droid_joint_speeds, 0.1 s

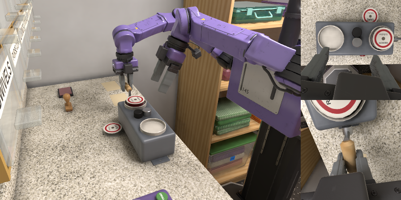R joints 133 42 46 84 91 101 86, 557 -296 998, -1 0 -100, 100 0 -1, 23. L joints 119 7 90 81 -49 -107 98, 512 -72 1101, 39 -7 -92, -17 -98 0, 84. Torso joints 675. Camera 810 550 1405, -35 -81 -47, -92 39 1

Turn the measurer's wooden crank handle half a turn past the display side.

[-0.02, -0.02, 0.00, -0.04, 0.01, 0.00, -0.01, 0.79, 0.00, -0.01, 0.00, -0.01, 0.00, 0.00, -0.01, 0.10, 0.000]
